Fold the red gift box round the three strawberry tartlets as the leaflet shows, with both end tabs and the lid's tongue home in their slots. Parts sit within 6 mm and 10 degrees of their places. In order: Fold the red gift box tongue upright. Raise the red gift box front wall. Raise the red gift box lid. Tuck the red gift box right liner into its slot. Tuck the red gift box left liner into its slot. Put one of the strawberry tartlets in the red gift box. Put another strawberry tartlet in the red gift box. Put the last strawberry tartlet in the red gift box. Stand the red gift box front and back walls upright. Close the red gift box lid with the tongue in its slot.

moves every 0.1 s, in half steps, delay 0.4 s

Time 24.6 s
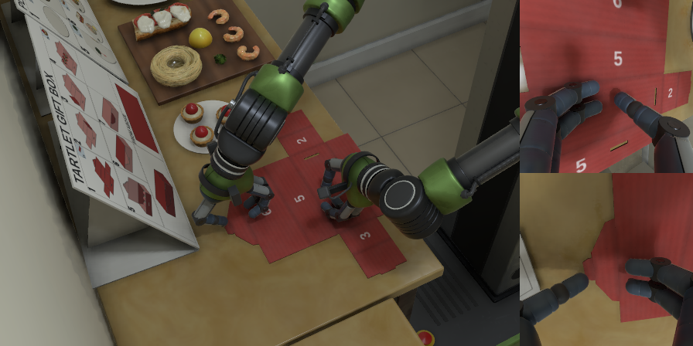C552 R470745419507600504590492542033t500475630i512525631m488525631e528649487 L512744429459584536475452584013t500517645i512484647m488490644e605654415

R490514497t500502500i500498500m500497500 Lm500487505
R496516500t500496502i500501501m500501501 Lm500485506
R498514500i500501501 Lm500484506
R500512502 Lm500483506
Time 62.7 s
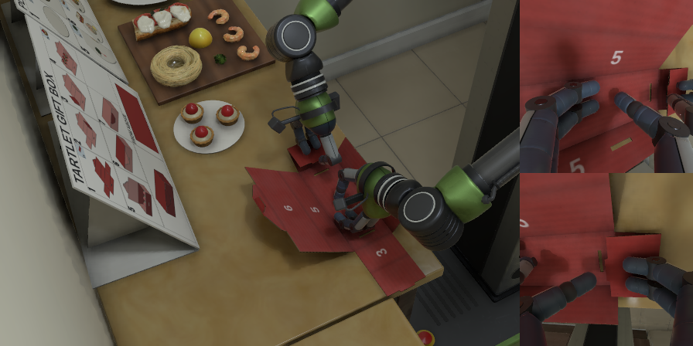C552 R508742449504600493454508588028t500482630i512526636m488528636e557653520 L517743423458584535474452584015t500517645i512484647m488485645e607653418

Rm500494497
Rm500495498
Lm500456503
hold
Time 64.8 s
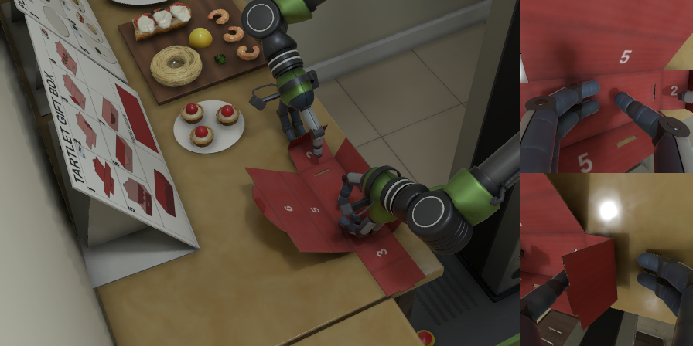C552 R502742459517593468457536583066t500458642i512542643m488541643e556653515 L519743420457583534471451582015t500517645i512484647m488485646e608653420

R514496473496500498500
R514494471494500498500
R513484475488500493500
R511474477480500491500
R511470479475500489500
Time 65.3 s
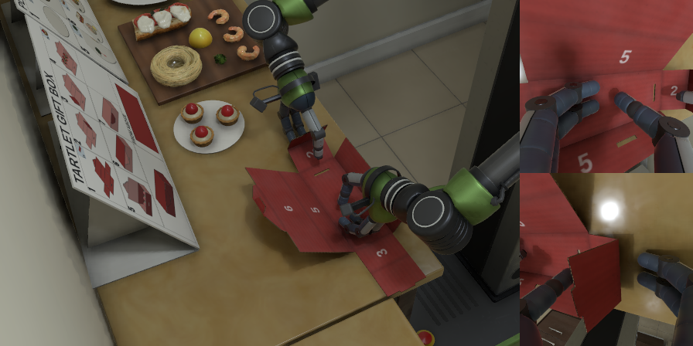C552 R503742457517593467457537583066t500458642i512541643m488541643e556653515 L519743420457583534471451583015t500517645i512484647m488485646e608653420

R511472479473500486500
R511480477475500487500
R511486475479500489500
R514492473482500491500
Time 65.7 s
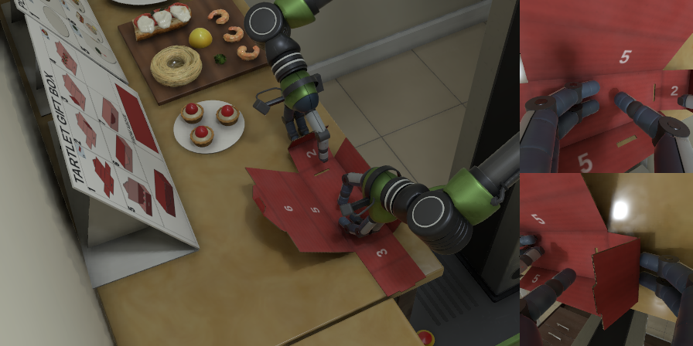C552 R505739453521590461459544579066t500458642i512541643m488541643e556653515 L519743420457583534471451582015t500517645i512484647m488485646e608653420

R514494473486500493500
R511498481i500499499
Rm500499500
R502500494498500498500
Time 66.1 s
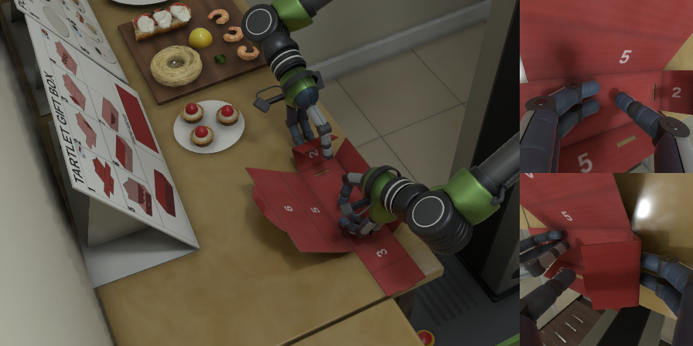C552 R507735449527581448462558572066t500458642i512542643m488542643e555654514 L519743420457583534471451583015t500517645i512484647m488485646e608653420

hold
hold
hold
hold
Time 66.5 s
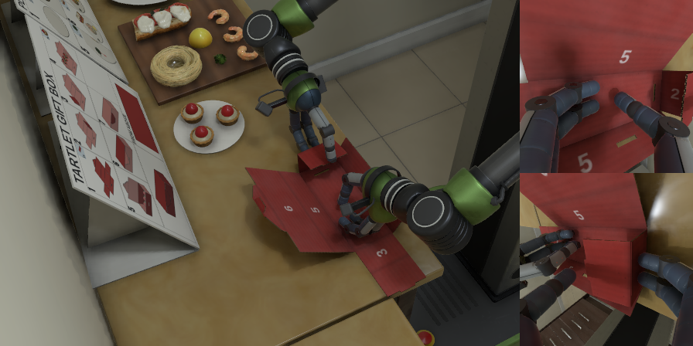C552 R509735446529578445464562570066t500458642i512541642m488542643e553654514 L519743420457584534471451583015t500517645i512484647m488485646e608653420

R502500498
R502500496m500498500
Ri500499501
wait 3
Ri500499500
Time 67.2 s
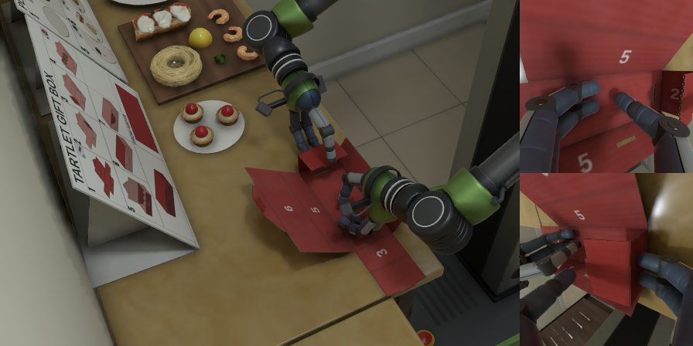C552 R509735446529578445464563569066t500458642i512541642m488541643e553654514 L519743420457584534471451583015t500517645i512484647m488485646e608653420

R500506504502500502500t500508489i500500501m500499500
R495518514504500504500t500512488i500501500m500501500
R495522518506500504500t500511490m500501500
R495516512t500510496
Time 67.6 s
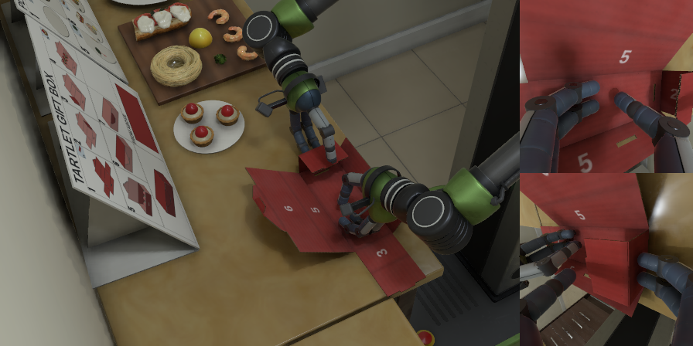C552 R509735446529578445464563569066t500458642i512541643m488541643e553654514 L519743420457584534471451583015t500517645i512484647m488485646e608653420

R500508504510500505500t500509499
R500504498522500509500t500504499i500499499m500499499
R502504496531500516500t500503498i500494498m500494498
R502504494537500518500t500502498i500493496m500493496
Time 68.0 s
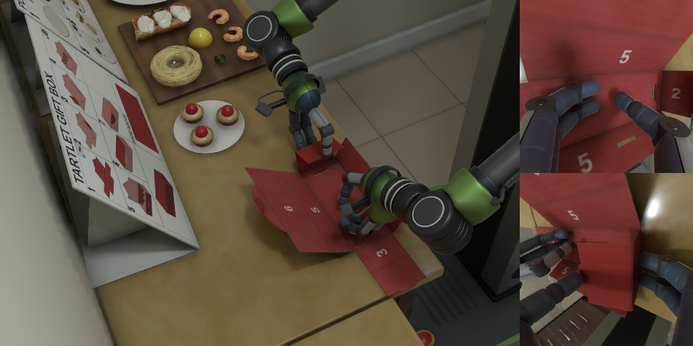C552 R508737448528579446463561570056t500469631i512542643m488541643e553654514 L519743420457583534471451583015t500517645i512484647m488485646e608653420

R504504494539500520500i500494497m500493497
R502504494539500520500t500503499i500496498
R502504496537500520500t500504498i500496498m500496498
R500506496533500518500m500496498
